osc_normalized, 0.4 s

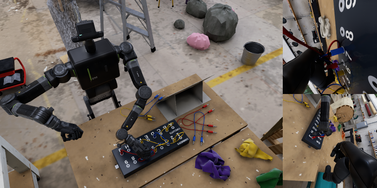R 435 -302 334, 41 -11 -91, 26 97 0, 17, tips 17 24 106, 17 69 107, 6 43 74, -10 40 66, -22 39 59. L 606 84 102, 21 83 -52, -97 25 0, 3, tips 17 -34 106, 18 -58 109, 7 -45 63, -10 -43 56, -22 -42 50. Base. Camera 1092 -207 1365, -57 28 -77, 47 88 -3

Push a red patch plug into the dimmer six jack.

[-0.011, 0.002, 0.005, 0.000, 0.000, 0.000, 0.64, 0.000, 0.000, 0.000, 0.000, 0.000, 0.000, 0.000, 0.000, 0.000, 0.000, 0.000, 0.000, 0.000, 0.000, 0.000, -0.016, -0.013, -0.168, -0.253, 0.046, 0.002, 1.00, 0.000, 0.000, 0.000, 0.000, 0.000, 0.000, 0.000, 0.000, 0.000, 0.000, 0.000, 0.000, 0.000, 0.000, 0.000, 0.000, 0.000, 0.000]
